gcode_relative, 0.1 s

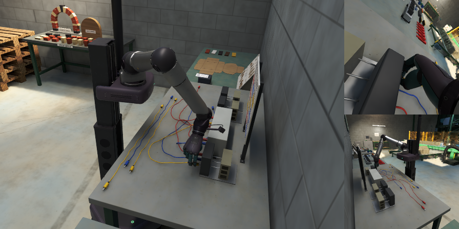R 427 -284 52, -1 0 -100, -31 -95 0, 7, tips 13 34 124, 24 57 126, 6 56 125, -10 43 56, -22 42 51. Base. Camera 400 -1215 855, -9 86 -51, 99 13 5

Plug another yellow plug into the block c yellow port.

G91 G1 X3.4 Y0.0 Z0.4 A0.0 B0.0 C0.0 S0.0
M100 (middle) 0.2 -1.2 -0.3
